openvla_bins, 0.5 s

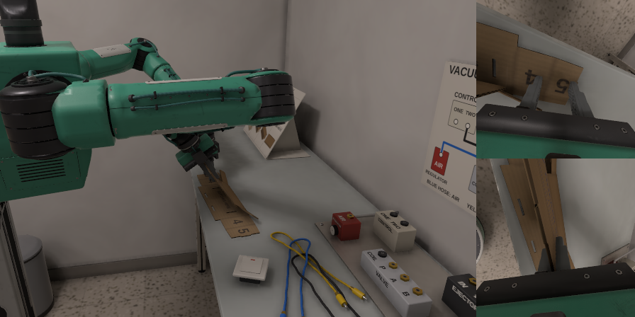R -73 53 1095, 49 73 47, 81 -58 6, 3. L -104 55 1302, 8 91 40, -42 -33 84, 43. Base. Camera 541, 1 -93 -36

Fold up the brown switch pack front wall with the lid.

156 106 130 110 108 177 1 128 128 128 128 128 128 100 128 128 128
